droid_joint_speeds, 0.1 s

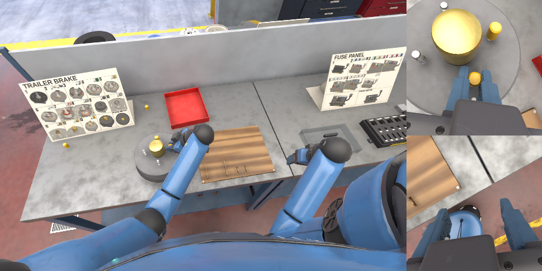R joints 43 -6 130 7 -109 -21, 344 -432 167, 26 -9 -96, -34 -94 0, 69. L joints -38 18 85 -42 -105 87, 519 53 134, 33 56 -76, 86 -51 -1, 17. Torso joints 808. Base. Camera 99 -12 850, 53 -9 -84, -17 -99 0

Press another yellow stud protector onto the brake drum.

[0.00, 0.00, -0.01, 0.00, 0.00, 0.00, 0.27, 0.00, 0.01, -0.07, 0.01, 0.05, 0.04, 0.94, 0.000, 0.000, 0.000, 0.00]
